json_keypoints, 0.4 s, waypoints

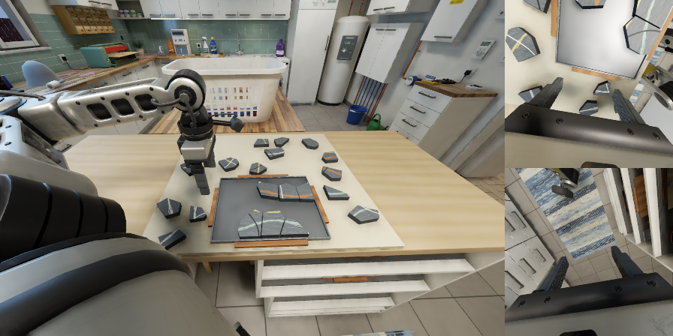R 292 -339 113, 0 0 -100, 87 49 0, 80. L 289 341 115, 1 -1 -100, -77 -64 0, 92. Base. Head 38 40. Camera 107 53 411, 60 47 -64, 62 -79 0
{"right": {"points": [291.2, -339.8, 232.5, 248.0, -363.9, 112.3, 335.1, -314.9, 112.7]}, "left": {"points": [288.2, 342.4, 234.8, 246.1, 305.6, 114.8, 331.9, 377.2, 114.8]}, "base": [0.0, 0.0, 0.000], "head": [0.668, 0.698]}

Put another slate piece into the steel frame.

{"right": {"points": [291.3, -339.8, 232.5, 248.0, -363.9, 112.3, 335.2, -314.9, 112.7]}, "left": {"points": [288.4, 342.2, 234.8, 246.3, 305.5, 114.8, 332.2, 377.0, 114.9]}, "base": [0.0, 0.0, 0.019], "head": [0.667, 0.698]}
